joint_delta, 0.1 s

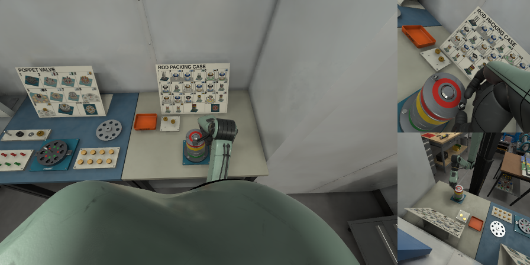R joints -25 2 126 15 -94 -20, 452 253 171, 0 0 -100, 63 78 0, 17, tips 22 31 129, 23 81 130, 8 52 89, -13 48 79. Torso joints 762. Base. Head 34 58. Camera 87 39 878, 44 30 -85, 56 -83 0

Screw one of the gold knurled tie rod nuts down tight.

R500504505500491502501t500500500i500500500m500500500 B500500500 E499500
